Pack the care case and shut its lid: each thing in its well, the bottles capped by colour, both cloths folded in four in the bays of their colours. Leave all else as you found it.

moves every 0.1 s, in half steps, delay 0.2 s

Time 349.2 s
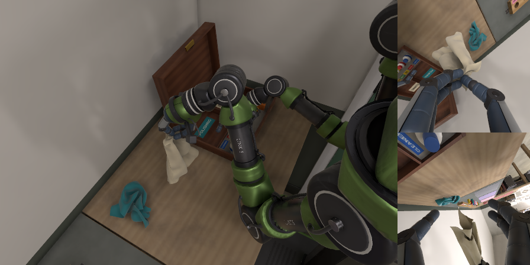C552 R522699400449556435564475428090t500446645i512552647m488553646e623671363 L477646364467593518407472476000t500503645i512491646m488490645e536668312

hold
hold
hold
hold
hold
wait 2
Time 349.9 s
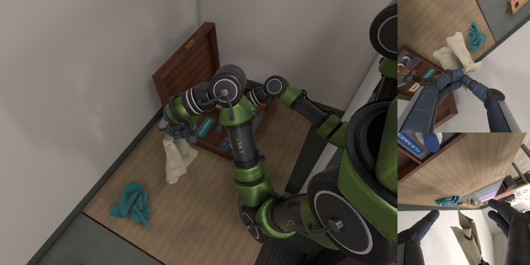C552 R521699400449556435564475428090t500446645i512552647m488553646e623671363 L477646364467593518407472476000t500503645i512491646m488490645e536668312

hold
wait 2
R502498499t500509500i500493499m500492500 L503500501499506498500
R501498502503500501500t500513500i500489499m500488500 L504502504498512496500
R502496504505500502500t500513500i500488500m500488500 L505506506499518494500
R501496506507498501500t500512500i500487500m500488500 L508508507500524491500
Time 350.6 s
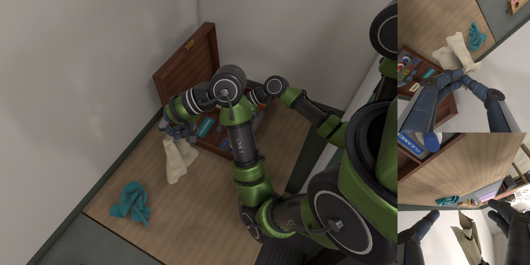C552 R522699400449556435564475428086t500448645i512551647m488551646e623671363 L478646364468593518407472477000t500503645i512491646m488490645e536668312

R503494505509498500500t500503500i500497500m500498500 L508508507500526491500
R503494505509500500500t500511498i500492499m500492499 L506506508500526491500
R503494505508500503500t500501500i500499500m500499500 L506506508500526491500
R502496508508500503500t500509499i500492499m500492499 L506508508500526491500
R502494508508498503500t500499501i500498501m500498501 L507508510500526491500
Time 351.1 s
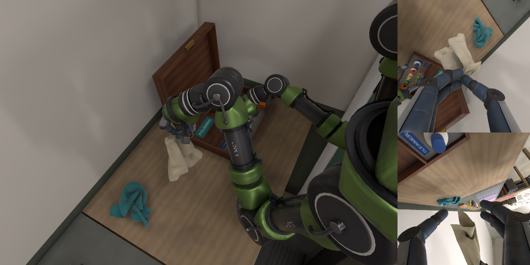C552 R522699402449559438565479427057t500463645i512537646m488537646e623671363 L479648366476595522403477493000t500503645i512491646m488490645e535668311

R502494508508500503500t500507500i500495500m500495500 L507510510498526492500
R504494507508500503500t500497501i500501501m500501501 L505508511498526492500
R504496507507500501500m500501500 L507508510500526491500
R504496507509498500500 L506508508500526491500
R502496508509498500500i500501500 L506510508500526491500
